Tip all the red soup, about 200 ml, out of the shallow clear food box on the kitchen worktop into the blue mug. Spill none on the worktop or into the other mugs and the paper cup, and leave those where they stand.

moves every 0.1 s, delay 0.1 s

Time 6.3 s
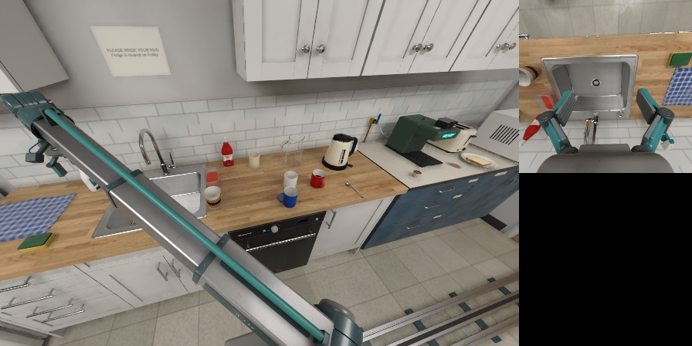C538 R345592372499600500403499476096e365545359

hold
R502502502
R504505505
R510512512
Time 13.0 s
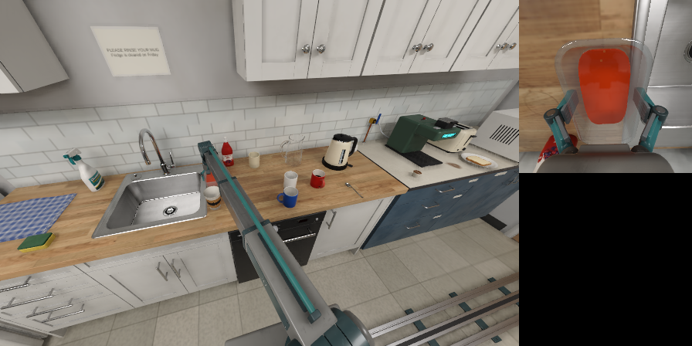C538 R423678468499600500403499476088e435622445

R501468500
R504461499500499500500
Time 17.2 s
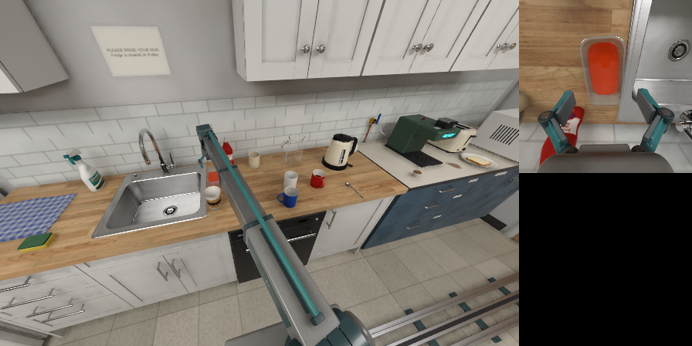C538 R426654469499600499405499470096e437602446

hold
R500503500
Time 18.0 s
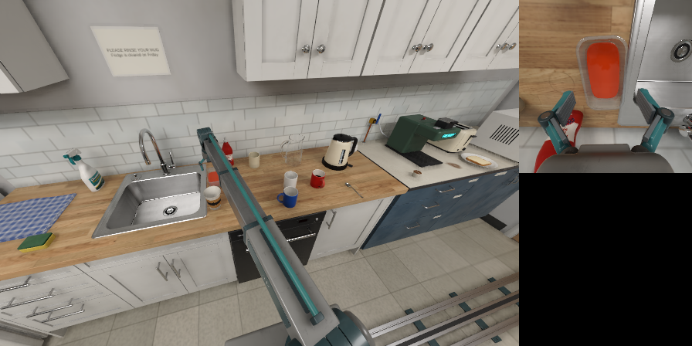C538 R426659469499600499405499470096e438605446

R502525499
R501527500
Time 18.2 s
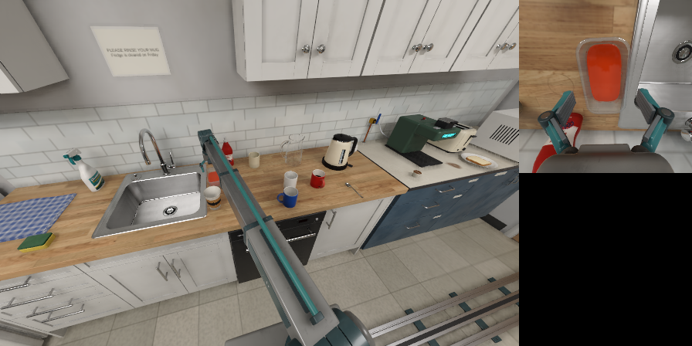C538 R427661469499600499405499469096e438608446

R500526500
R500526500
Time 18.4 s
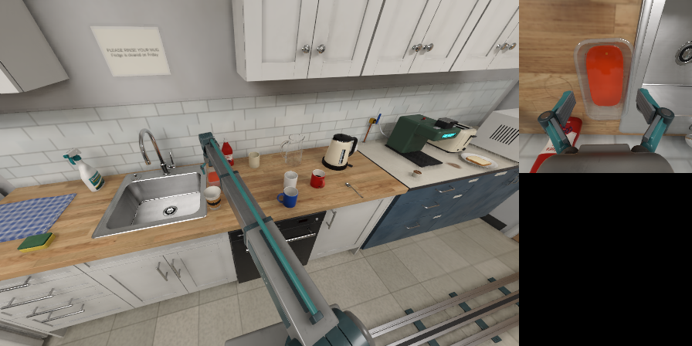C538 R427667469499600499405499469096e438612445

R500526500
R500525500
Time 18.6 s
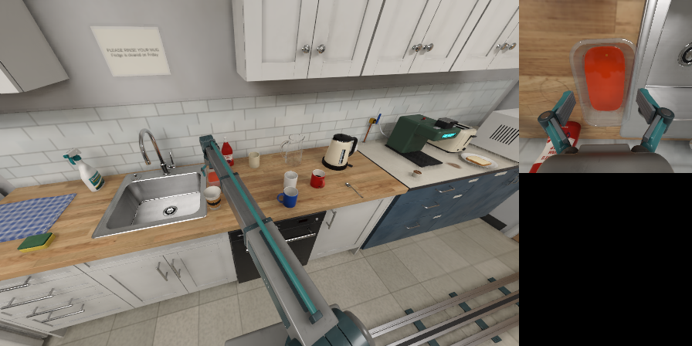C538 R427670469499600499405499469096e438616446

R500520500
R500514500
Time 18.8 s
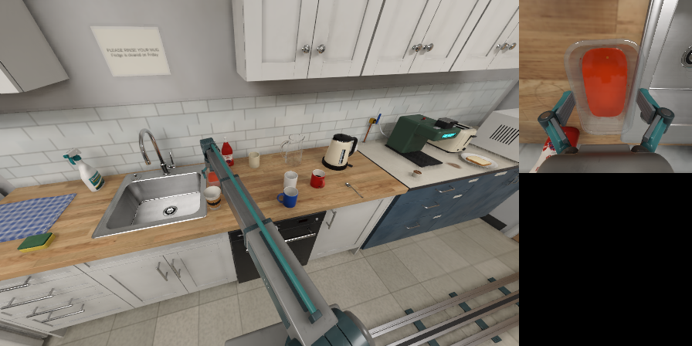C538 R427674469499600499405499469096e438619446

R500508500
hold
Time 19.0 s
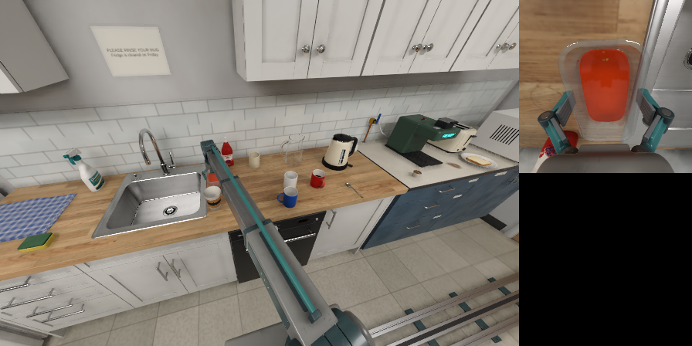C538 R427677469499600499405499469096e438622445

hold
R500500500500500500471
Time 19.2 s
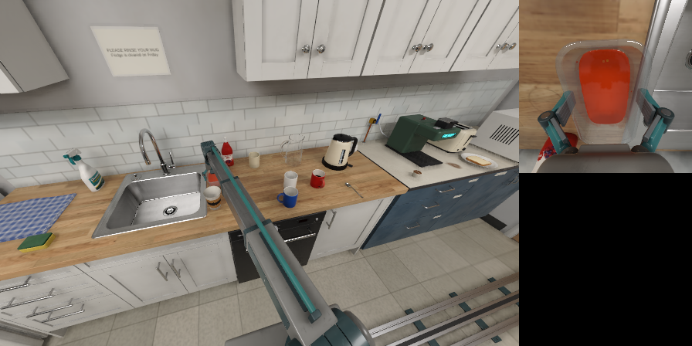C538 R427679469499600499405499469096e438623445

hold
hold
